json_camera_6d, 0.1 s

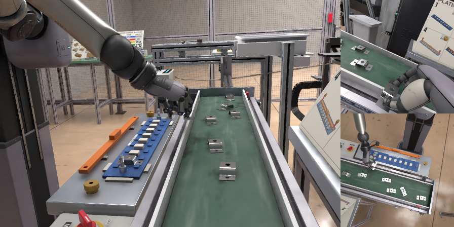R 19 -1 686, 19 73 66, 95 2 -30, 15, tips 13 20 104, 12 58 105, 5 38 54, -8 35 49. Base. Camera 1138, -5 -96 -26
{"arm": {"position": [0.019, -0.001, 0.686], "rotation": [0.230, -0.684, 0.692, 0.955, 0.021, -0.297], "gripper": 0.015, "thumb": [0.013, 0.020, 0.104], "index": [0.012, 0.058, 0.105], "middle": [0.005, 0.038, 0.054], "ring": [-0.008, 0.035, 0.049]}, "base": [0.000, 0.000, 0.000]}

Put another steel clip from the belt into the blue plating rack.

{"arm": {"position": [-0.039, 0.019, 0.699], "rotation": [0.175, -0.685, 0.707, 0.973, 0.011, -0.229], "gripper": 0.000, "thumb": [0.014, 0.032, 0.101], "index": [0.014, 0.046, 0.102], "middle": [0.005, 0.038, 0.054], "ring": [-0.008, 0.035, 0.048]}, "base": [0.000, 0.000, 0.000]}
